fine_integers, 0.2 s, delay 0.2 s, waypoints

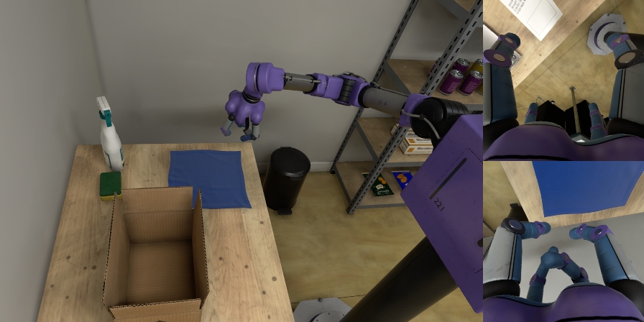R 504 -573 132, 12 -27 -96, 56 -78 29, 2, tips 0 -47 179, 30 0 179, 0 -26 113, -30 0 179. L 444 406 299, 0 0 -100, 0 -100 0, 195, tips 0 110 179, 110 0 179, 0 -110 179, -110 0 179. Camera 781 300 940, -24 -64 -73, -97 21 13
50384,-57311,13230,27121,8603,457,214,0,-4748,17917,2978,-1,17912,-1,-2574,11345,-2977,-1,17912,44412,40563,29860,-31415,0,-3,19540,0,10979,17881,10987,0,17877,2,-10987,17877,-10986,-5,17877

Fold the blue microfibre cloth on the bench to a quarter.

49771,-56434,12774,28178,9517,125,114,0,-4736,17953,3008,-1,17909,-1,-2578,11397,-3008,-1,17909,44410,40571,29867,-31412,-1,-6,19540,0,10979,17881,10987,0,17877,2,-10986,17877,-10987,-4,17877
